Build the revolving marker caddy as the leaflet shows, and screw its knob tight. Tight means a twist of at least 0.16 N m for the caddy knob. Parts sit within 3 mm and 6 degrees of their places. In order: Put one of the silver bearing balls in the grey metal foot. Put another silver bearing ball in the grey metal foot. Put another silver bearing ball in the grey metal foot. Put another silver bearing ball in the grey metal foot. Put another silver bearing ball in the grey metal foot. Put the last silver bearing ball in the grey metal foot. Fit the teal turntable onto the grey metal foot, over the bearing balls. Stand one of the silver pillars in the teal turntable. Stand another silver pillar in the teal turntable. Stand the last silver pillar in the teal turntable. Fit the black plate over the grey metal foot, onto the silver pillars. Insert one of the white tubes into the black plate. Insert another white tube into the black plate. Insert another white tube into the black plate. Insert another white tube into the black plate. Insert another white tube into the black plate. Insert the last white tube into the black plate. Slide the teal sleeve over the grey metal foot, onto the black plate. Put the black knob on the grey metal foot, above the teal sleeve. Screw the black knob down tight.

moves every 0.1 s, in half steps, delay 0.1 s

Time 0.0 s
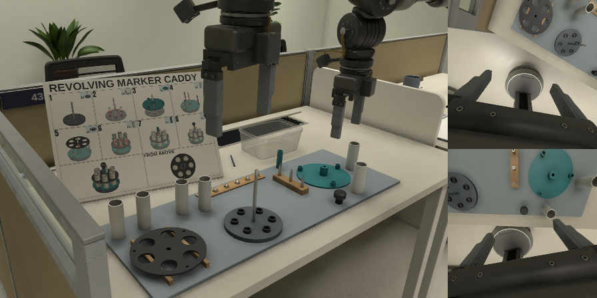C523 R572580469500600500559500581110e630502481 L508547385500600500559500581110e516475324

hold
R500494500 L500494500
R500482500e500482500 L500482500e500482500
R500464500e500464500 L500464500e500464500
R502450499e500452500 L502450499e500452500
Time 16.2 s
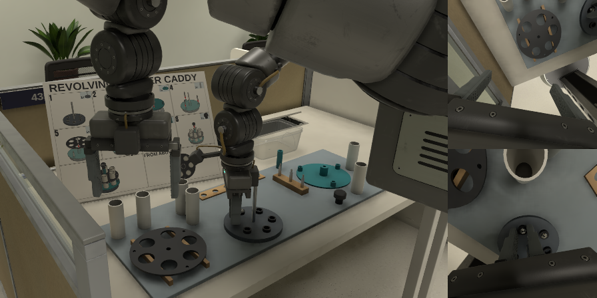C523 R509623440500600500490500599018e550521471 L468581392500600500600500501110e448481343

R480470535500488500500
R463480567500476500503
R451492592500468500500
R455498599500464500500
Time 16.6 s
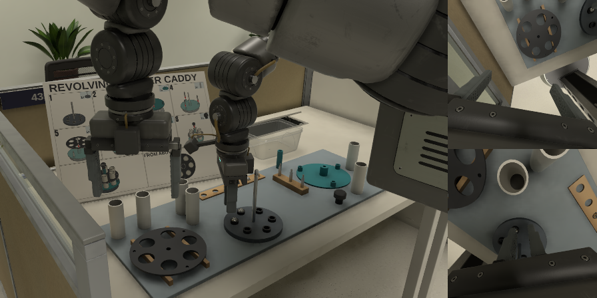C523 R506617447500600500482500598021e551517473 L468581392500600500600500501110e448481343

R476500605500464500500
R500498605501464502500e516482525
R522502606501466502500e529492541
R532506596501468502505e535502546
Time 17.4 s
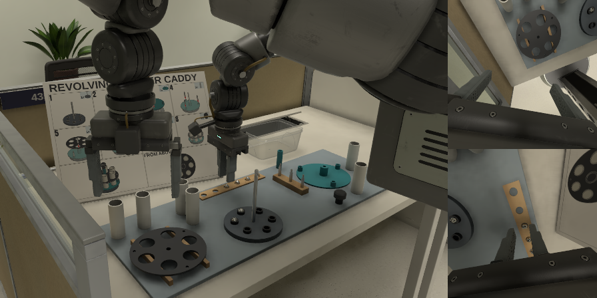C523 R505620483500600500442500582026e557516481 L469581392500600500600500501110e448481343

hold
hold
hold
hold
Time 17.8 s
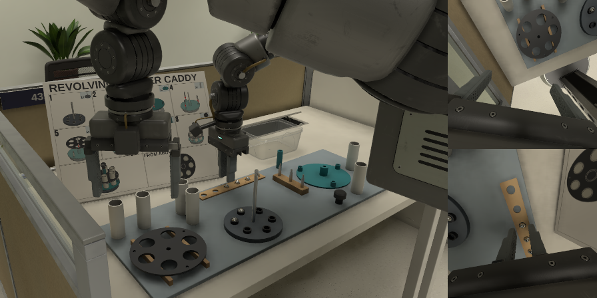C523 R505620484500600500442500581023e557517482 L468581392500600500600500501110e448481343

hold
R500510500
R500522500
R502530499
R500526500
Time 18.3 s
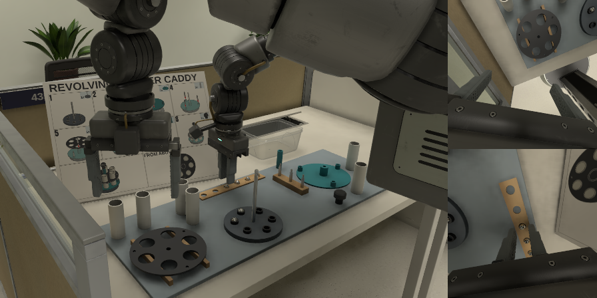C523 R505622483500600500442500581023e557519481 L468581392500600500600500501110e448481343

R500516500
hold
hold
R502500499500498500485
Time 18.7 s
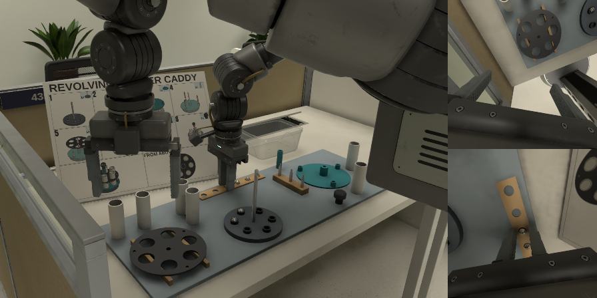C523 R505626483500600500442500582023e557522480 L468581392500600500600500501110e448481343

hold
R501500502500500500500
hold
hold
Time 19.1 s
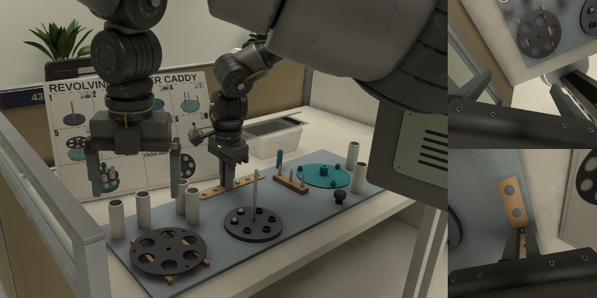C523 R505626484500600500442500581011e557522480 L468581392500600500600500501110e448481343

hold
R500496500500500500497
R500484500500500500497
R500464500
R500434500
R500406500
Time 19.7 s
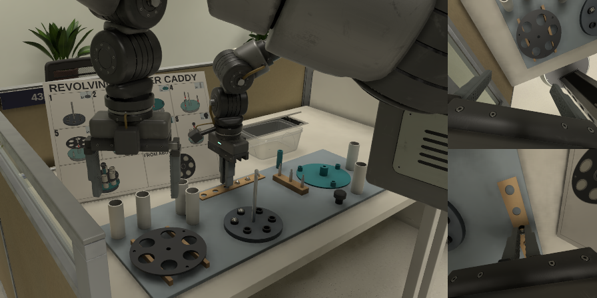C523 R505623484500600500442500581010e557519481 L468581392500600500600500501110e448481343

R500390500
R501386497
R504390488499498498500
R505394475499492498500
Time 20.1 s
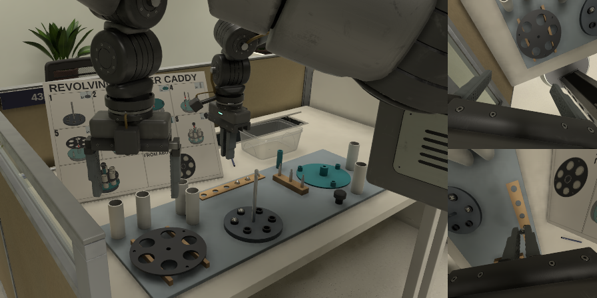C523 R505602483500600500442500581010e560504485 L468581392500600500600500501110e448481343

R511416445499484498500
R517444417500476500500
R521474398500470500500
R522492392499468498500e483484478
